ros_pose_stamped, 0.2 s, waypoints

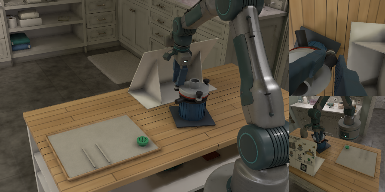R 634 -57 166, 14 -1 -99, 98 -13 14, 25. Camera -511 624 805, 80 -37 -48, -41 -91 2
pose: {position: {x: 0.6340, y: -0.0568, z: 0.1660}, orientation: {x: 0.749, y: 0.659, z: 0.046, w: 0.050}}
gripper: {position: 0.0249}

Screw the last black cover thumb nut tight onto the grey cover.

pose: {position: {x: 0.6305, y: -0.0629, z: 0.1648}, orientation: {x: 0.906, y: 0.418, z: 0.030, w: 0.061}}
gripper: {position: 0.0107}
